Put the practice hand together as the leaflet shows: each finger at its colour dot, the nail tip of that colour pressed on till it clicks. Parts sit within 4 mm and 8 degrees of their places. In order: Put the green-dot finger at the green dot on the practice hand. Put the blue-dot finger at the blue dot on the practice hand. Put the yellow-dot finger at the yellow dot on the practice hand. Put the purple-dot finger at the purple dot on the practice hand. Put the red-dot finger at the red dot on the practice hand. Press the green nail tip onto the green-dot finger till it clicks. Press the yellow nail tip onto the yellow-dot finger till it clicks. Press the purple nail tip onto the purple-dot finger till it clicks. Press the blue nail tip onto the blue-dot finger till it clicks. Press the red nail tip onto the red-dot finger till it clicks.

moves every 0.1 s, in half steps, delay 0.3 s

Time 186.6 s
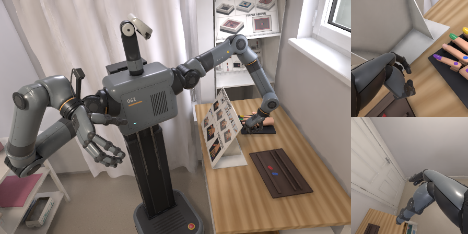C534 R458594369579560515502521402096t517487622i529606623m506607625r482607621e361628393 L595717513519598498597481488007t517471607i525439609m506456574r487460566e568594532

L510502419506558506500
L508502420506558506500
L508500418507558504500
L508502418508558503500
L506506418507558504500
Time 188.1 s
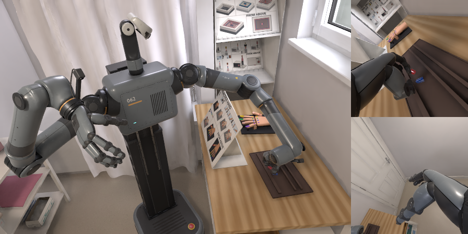C534 R458594369579560515502521402096t517487622i529606623m506607625r482607621e361628393 L601728455500600501495501400006t518469607i525438609m506456575r487460567e576633497

hold
L516520497
L532538494
L523540495
L509532499498500499500
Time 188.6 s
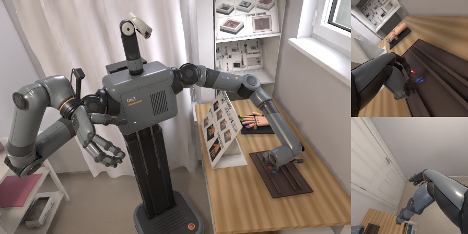C534 R458594369579560515502521402096t517487622i529606623m506607625r482607621e361628393 L601729455500600500495500400006t518469607i525438609m506456575r487460567e576633497

L500518500
L497506501
Lt500500501
hold
Lt500498501i500502501
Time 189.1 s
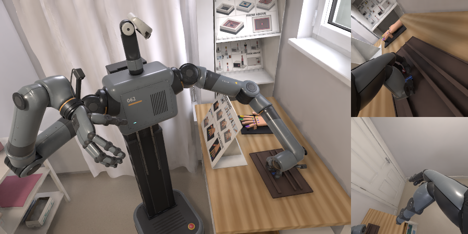C534 R458594369579560515502521402096t517487622i529606623m506607625r482607621e361628393 L605736454500600500495500400006t517470607i525438609m506456575r487460567e574638492

L498504499t500496501i500504501
L498502499i500505500
L498502499t500496500i500505500
L500502500t500497500i500505500
Lt500501499i500501499
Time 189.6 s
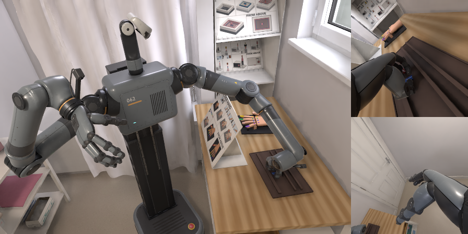C534 R458594369579559515502521402096t517487622i529606623m506607625r482607621e361628393 L605736454500600500495500400004t518468608i525439609m506456575r487460567e574638492

Lt500500499i500502499m500500498r500500498
Li500501498m500500497r500500497
Lt500497499i500503499
Lm500500497r500500498
hold
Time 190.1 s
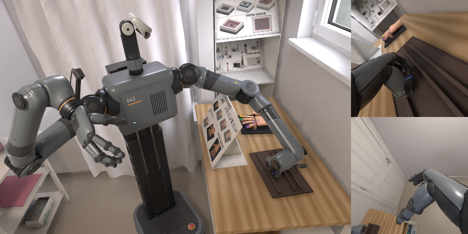C534 R458594369579559515502521402096t517487622i529606623m506607625r482607621e361628393 L605736454500600500495500400001t518467608i525443609m506456575r487460567e574638493

hold
L500502500500504500500
L502502501500508500500
L502502501500510500500
L503502499500510500500
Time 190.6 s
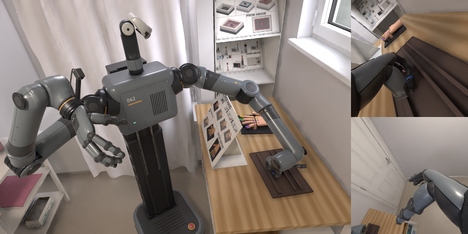C534 R458594369579560515502521402096t517487622i529606623m506607625r482607621e361628393 L605736454500600500495500400001t517467607i525443609m506456570r487460563e574638493

L504502499500510500500
L504502499500510500500
L504502501500510500500
L504502501500510500500
L504502501500510500500
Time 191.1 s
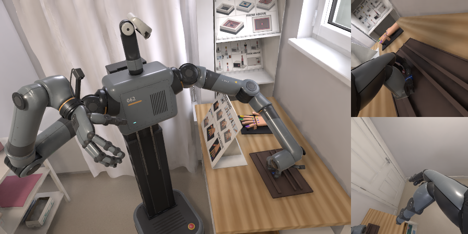C534 R458594369579559515502521402096t517487622i529606623m506607625r482607621e361628393 L606736454500600500487500401001t517467607i525443609m506456570r487460563e574637493

L504502499500508500500
L504502499500506500500
hold
L502502501
hold
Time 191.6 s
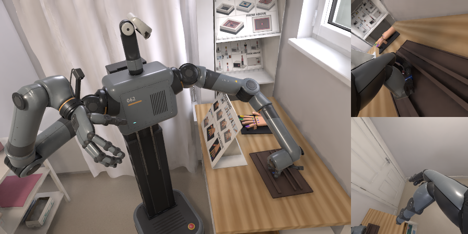C534 R458594369579559515502521402096t517487622i529606623m506607625r482607621e361628393 L606736454500600500478500402001t517467607i525443609m506456570r487460563e575636494

Lt501498499i500502499r500500499
L502498501t500499500i500501500
L502494501500498500500t500501500i500499500r500500501
L501490498500494500500t500502500i500498500r500500501
L501488498500490500500t500503500i501496500m500500501
L501492498500486500500t500508500i501491500m500500503r500500502
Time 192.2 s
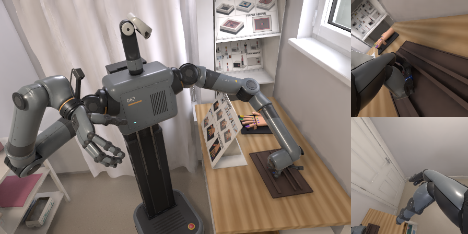C534 R458594369579560515502521402096t517487622i529606623m506607625r482607621e361628393 L606736454500600500477500403001t517467607i525443609m506456570r487460562e575636494

L501498496500482500500t500509500i501489500
L501502496500482500500m500500503r500500503
L501502496500482500500m500500502
L501500496500482500500
L501498496500482500500m500500501
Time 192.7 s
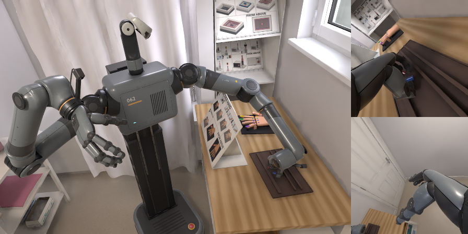C534 R458594369579560515502521402096t517487622i529606623m506607625r482607621e361628393 L607734453500600500489500401015t517476607i526433609m506456573r487460565e575636493

L501500496500482500500
L501500496500482500500
L501500496500482500500
L501500496500480500500
L501500496500482500500
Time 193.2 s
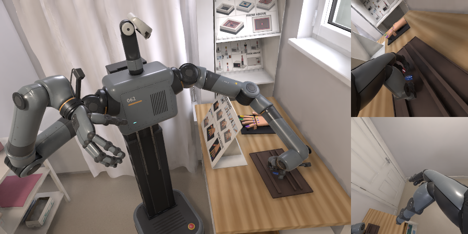C534 R458594369579560515502521402096t517487622i529606623m506607625r482607621e361628393 L607734452500600500506500400018t517478607i526430609m506456575r487460567e573638490

L501502496500484500500
L501508496500488500500
L501512496500492500500
L500510487
L501504479
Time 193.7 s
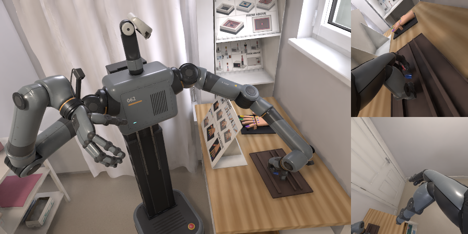C534 R458594369579560515502521402096t517487622i529606623m506607625r482607621e361628393 L608735451500600500523500403018t517478607i526430609m506456575r487460567e572640487

L496502473
L495500471
L495502471
L493500477
L494488481
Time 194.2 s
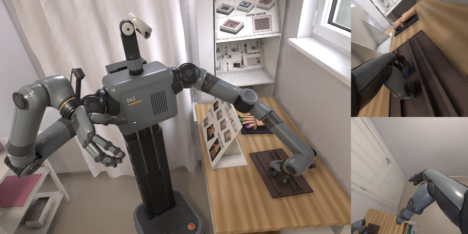C534 R458594369579560515502521402096t517487622i529606623m506607625r482607621e361628393 L607736447500600500525500403018t517478607i526430609m506456575r487460567e570642481

L492478491500498500500
L482474509500490500500
L468474525500482500500
L464478532500480500500
L467482529499482502500
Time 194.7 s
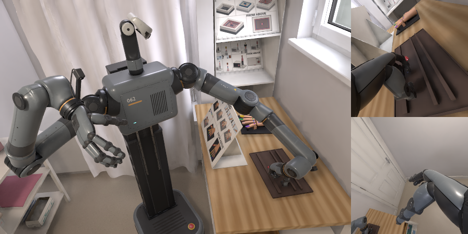C534 R458594369579560515502521402096t517487622i529606623m506607625r482607621e361628393 L605733442500600500526500404018t517478607i526430609m506456575r487460567e569642478

L480490516499488502500
hold
hold
hold
hold
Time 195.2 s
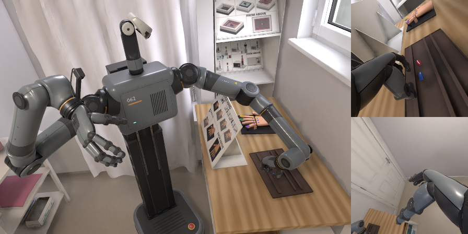C534 R458594369579560515502521402096t517487622i529606623m506607625r482607621e361628393 L598729448501600500540499408018t517478607i526430609m506456575r487460567e573638490

L499500502
hold
hold
L517516512500492500500
L532534523500486500500
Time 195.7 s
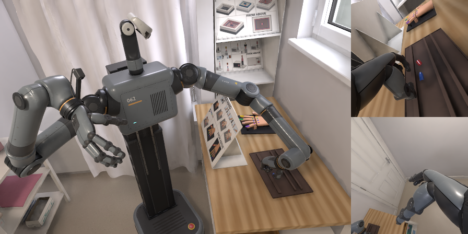C534 R458594369579560515502521402096t517487622i529606623m506607625r482607621e361628393 L598729448500600500540500408018t517478607i526430609m506456575r487460567e573639490

L525538519500490500500
L510532508
L501520503
hold
hold
